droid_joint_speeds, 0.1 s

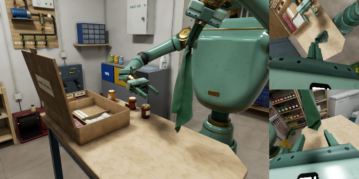R joints 46 55 -58 91 160 -64 -73, 465 -164 177, 7 96 -26, 100 -7 -1, 66. L joints 91 14 -47 84 139 -137 -22, 490 26 421, 5 -40 -91, -59 72 -35, 2. Torso joints 390. Base. Camera 1045 343 438, -65 -70 -30, -73 68 1

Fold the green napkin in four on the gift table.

[0.00, -0.01, 0.00, -0.01, 0.00, -0.01, 0.00, 0.40, 0.03, -0.12, 0.04, -0.37, 0.27, -0.20, -0.53, 1.00, 0.000, 0.000, 0.000, 0.00]
